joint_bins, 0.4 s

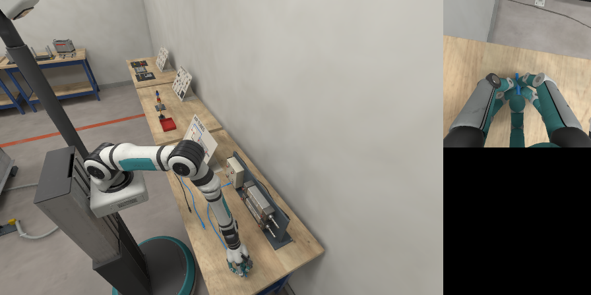R joints 39 68 95 71 -20 111, 464 -434 34, 8 -49 -87, -70 60 -40, 16, tips 0 -14 144, 16 -7 145, 9 10 144, 12 -17 93, -9 -3 141. Torso joints 920. Base. Camera 223 -696 1090, 33 68 -65, 90 -43 1

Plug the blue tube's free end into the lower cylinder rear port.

103 110 159 94 112 135 3 128 128 128 128 128 128 128 128 128 128 128 128 128 128 128 128 128 128 128
